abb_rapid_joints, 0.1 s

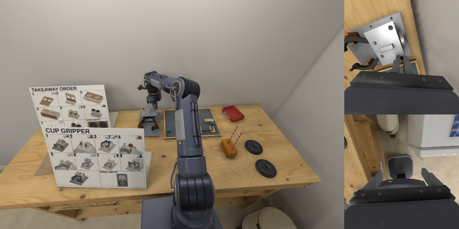R joints -39 18 -3 97 -16 78 41, 373 -50 254, 0 0 -100, 0 -100 0, 110. L joints 87 39 -36 55 30 74 37, -64 761 84, 0 0 -100, 45 89 0, 9. Torso joints 528. Base. Head 84 45. Camera -20 83 684, 7 70 -71, 99 -11 0
T_ROB_R: MoveAbsJ [-38.7,18.0,-3.0,96.6,-15.6,77.9,40.7], vmax, fine, tool0;
T_ROB_R: g_MoveTo 110.0;
T_ROB_L: MoveAbsJ [87.1,38.7,-35.7,54.8,30.3,73.7,36.6], vmax, fine, tool0;
T_ROB_L: g_MoveTo 9.1;
Set_torso [527.6];
Set_base [0.0,0.0,0.0];
Set_head [83.9,44.9];

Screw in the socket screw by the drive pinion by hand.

T_ROB_L: MoveAbsJ [88.5,38.3,-32.8,54.7,28.3,73.2,21.4], vmax, fine, tool0;
T_ROB_L: g_MoveTo 7.9;
